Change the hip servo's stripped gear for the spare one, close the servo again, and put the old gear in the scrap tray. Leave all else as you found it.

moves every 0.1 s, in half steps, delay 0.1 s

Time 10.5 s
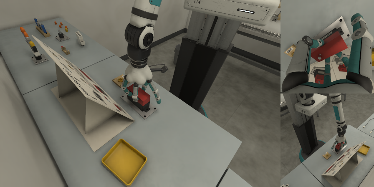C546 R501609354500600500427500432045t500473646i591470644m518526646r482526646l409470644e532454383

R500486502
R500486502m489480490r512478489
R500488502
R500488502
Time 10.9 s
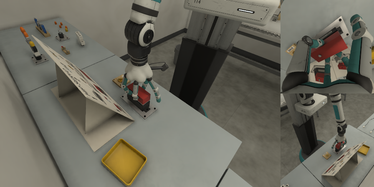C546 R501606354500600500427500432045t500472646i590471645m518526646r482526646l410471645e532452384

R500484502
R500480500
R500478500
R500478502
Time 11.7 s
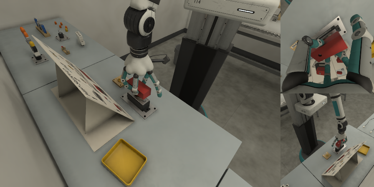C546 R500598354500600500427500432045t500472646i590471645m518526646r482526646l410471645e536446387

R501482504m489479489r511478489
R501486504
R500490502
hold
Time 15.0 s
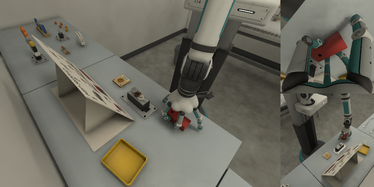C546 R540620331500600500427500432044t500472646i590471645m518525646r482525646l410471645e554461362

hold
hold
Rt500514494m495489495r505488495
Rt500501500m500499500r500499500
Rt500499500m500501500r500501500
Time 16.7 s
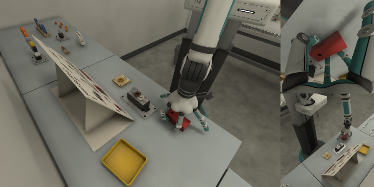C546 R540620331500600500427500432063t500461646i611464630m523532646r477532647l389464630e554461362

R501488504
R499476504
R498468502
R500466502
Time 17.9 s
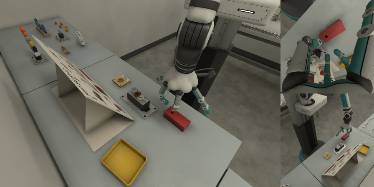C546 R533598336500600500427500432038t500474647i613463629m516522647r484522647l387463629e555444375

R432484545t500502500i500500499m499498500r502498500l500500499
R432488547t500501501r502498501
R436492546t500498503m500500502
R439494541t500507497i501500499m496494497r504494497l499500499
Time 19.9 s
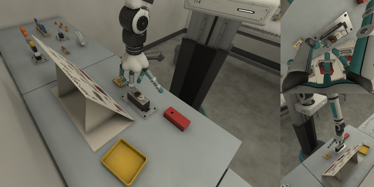C546 R497600360500600500427500432028t500478647i613463629m513518647r487518647l387463629e533447390

R500518500t500501500i500501500m499499500r501499500l500501500
R500514502t500501500i500501500m499499500r501499500l500501500
R500508502t500508496i498501502m496494496r504494496l502501502
R500504502t500500501i502499498m500499500r500499500l498499498
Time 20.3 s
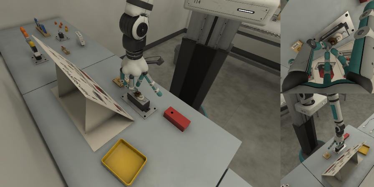C546 R497604360500600500427500432020t500483646i610465632m511515646r490515646l390465632e531450388

Ri504498496r499501501l496498496
Ri503499497l497499497
hold
Rt500502500m499500501r500500501
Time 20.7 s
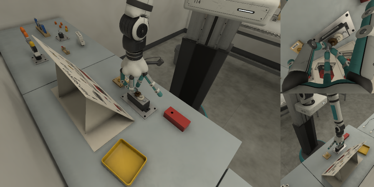C546 R497605359500600500427500432019t500482647i613464629m511514646r490514646l388464630e531450388

Rt500506500m497497501r503497501
Rr503496500
Rt500506500m496495500r504495500l498499498
Rt500506499m496495499r504495499
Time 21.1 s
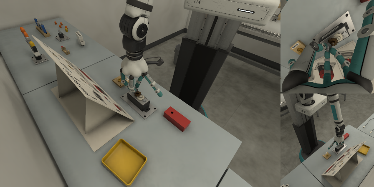C546 R497605359500600500427500432011t500488647i613464629m508512647r492511647l389464631e531450388

Rt500506499m496495499r504495499
Rt500505497i499500500m497496497r503496497
Rt500513491i496501504m493490492r507490492l502501502
Rt500520485i494502505m489485487r511485487l505502505
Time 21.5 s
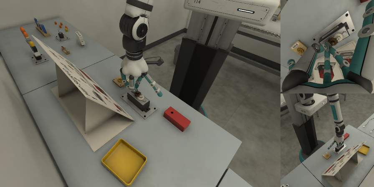C546 R497605359500600500427500432006t500490647i612464630m507510648r493509647l388464630e531450388

Rt500521485i494502505m488484487r512484487l508502507
Rt500520486i494502505l507502506
Ri494502505l507502505
Ri494502504
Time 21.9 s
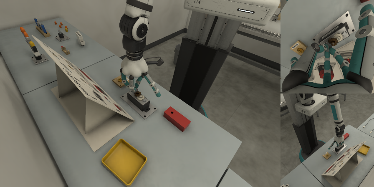C546 R497605359500600500427500432004t500491646i605466636m506509646r494509646l395466637e531450388

Ri494502504l503501502
Ri493502504l505502503
Ri493502504l506502504
Ri493502504
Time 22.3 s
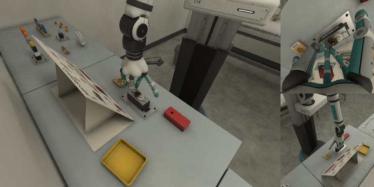C546 R497605359500600500427500432004t500491646i597469641m506509646r494509646l402468641e531450388

R500496502i494502503l504501502
R500494502
R502492502
R502490502i498501501l502501501
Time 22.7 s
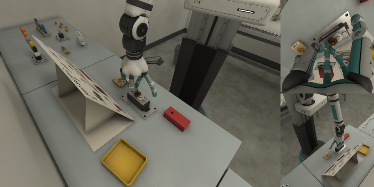C546 R497604359500600500427500432004t500491646i591471644m506509646r494509646l407470643e531450388

R500490502
R500488502l503501501
R500486502
R500484502
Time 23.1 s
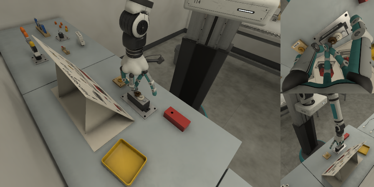C546 R497602359500600500427500432004t500491646i589471645m506509646r494509646l409471645e532449389

R500484500
R500486502
R500486502
R500486502
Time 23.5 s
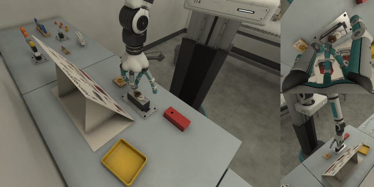C546 R497599359500600500427500432004t500491646i589471645m506509646r494509646l410471645e533446390

R500488502
R500492502
hold
hold
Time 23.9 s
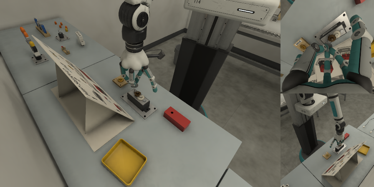C546 R497597359500600500427500432004t500491646i589471645m506509646r494509646l410471645e534445391

R508498509
R518498517
R523498522
R524498526
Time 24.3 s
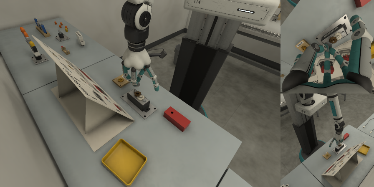C546 R499597361500600500427500432004t500491646i589471645m506509646r494509646l410471645e534444391

R529500531
R536502533
R540504537
R543508540
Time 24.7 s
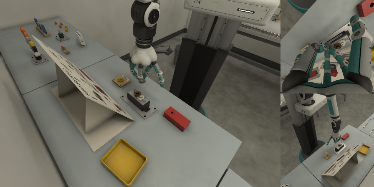C546 R506598368500600500427500432004t500491646i589471645m506509646r494509646l410471645e536441393

R541518541
R536530537
R526542527
R516550519
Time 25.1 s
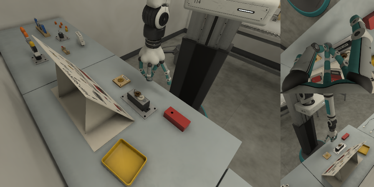C546 R514603376500600500427500432004t500491646i589471645m506509646r494509646l410471645e536441393

R508550509
R503544504
R502536502
R502530502
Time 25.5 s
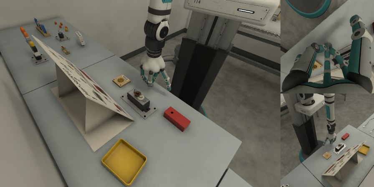C546 R516614377500600500427500432004t500491646i589471645m506509646r494509646l410471645e530450389

R502524502
R502518502t500519487m489483487l501500501
R500512502
R498508502
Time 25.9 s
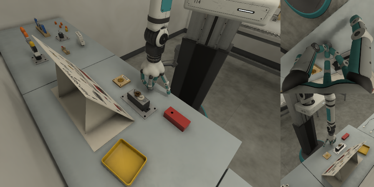C546 R516619377500600500427500432004t500491646i589471645m506509646r494509646l410471645e527455387

R498504502
R500502502
R500502502
hold
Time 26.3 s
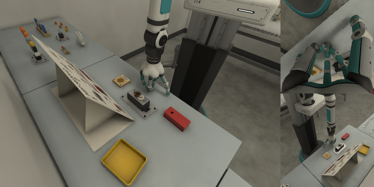C546 R516621377500600500427500432004t500491646i589471645m506509646r494509646l411471646e527457386

hold
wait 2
Rt500510494m494491494r506492494
Rt500501500m500499500r500499500
Rt500499500m500501500r500501500
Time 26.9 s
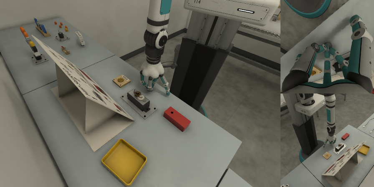C546 R516621377500600500427500432005t500490646i589471645m507509647r494509646l411471646e526457386

Rm500501500r500501500
Rt500500499m500501499r500500499
Rt500500499m501501499r500501499
Rt500495499i502499499m503504499r497504499l498500499
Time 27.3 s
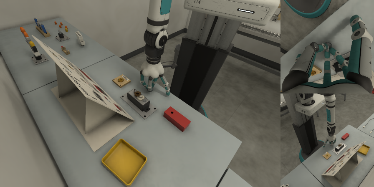C546 R516621377500600500427500432009t500489647i589471645m508511647r493511647l411471646e526457386

Rt500492500i512496493m504505500r496506500l488496493
Ri516495491m503503500r497504500l487496492
Rt500497501i515495490l487496492
R500500502i512496491l488496491
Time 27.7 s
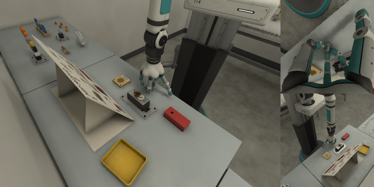C546 R516621377500600500427500432021t500481646i602467638m511515646r489515646l400468639e526457386

Ri508497493l490497492
Rl493498494
Ri502499498
Ri503499497l498499498
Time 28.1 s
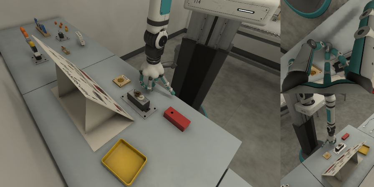C546 R516621377500600500427500432021t500481647i611464631m511515646r489515646l389464631e526457386

R502492502i502499497
R502482502
R500472502i502499498
R500466500
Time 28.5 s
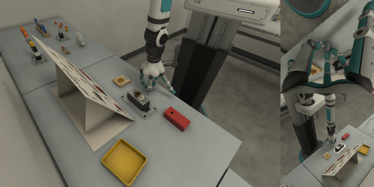C546 R516618377500600500427500432021t500481647i610464632m511515646r489515646l388463629e527456387

R500460502
R500454502i501500499
R498446500
R497440496
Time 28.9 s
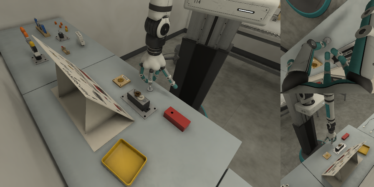C546 R516609377500600500427500432021t500481647i612463630m511515646r489515646l388463629e531448390

R489442484i502500498
R477450468
R466462456i503499497
R458478447
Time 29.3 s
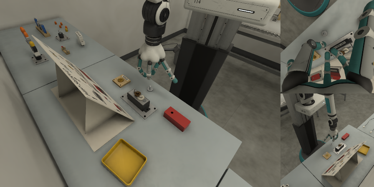C546 R512597372500600500427500432021t500481647i611464631m511515646r489515646l388463629e538439394

R458492447
R463500450
R471506457
R477514466
